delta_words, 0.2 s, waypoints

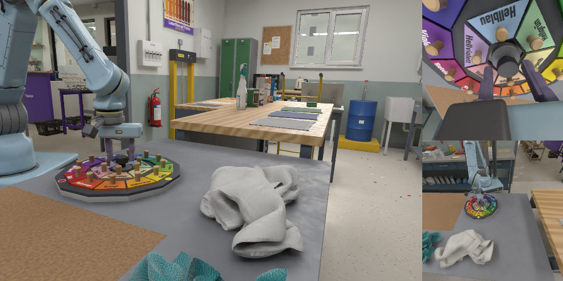R -253 209 680, 0 100 0, 100 0 7, 44. Base. Camera 268, 1 23 97, 100 -3 0

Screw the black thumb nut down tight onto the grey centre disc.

R near 3 ccw 10 B500500500
